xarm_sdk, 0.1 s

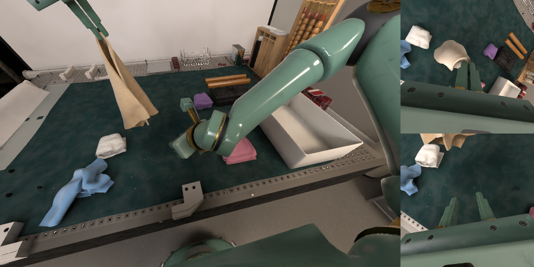R 447 -7 943, 57 42 -71, 59 -81 0, 36. L 576 117 1212, 44 -13 -89, 34 -89 30, 3. Base. Camera 175 -17 1289, 63 -15 -76, -22 -97 0
right.set_servo_cartesian([446.8, -6.8, 943.3, -179.7, -44.6, 35.8])
right.set_gripper_position(279)
left.set_servo_cartesian([576.3, 117.4, 1211.6, 161.4, -20.1, 27.7])
left.set_gripper_position(21)
base.move(0.0, 0.0, 0.0)

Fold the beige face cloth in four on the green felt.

left.set_servo_cartesian([576.3, 117.4, 1211.7, 161.3, -20.1, 27.8])
left.set_gripper_position(0)
base.move(0.0, 0.2, 0.0)
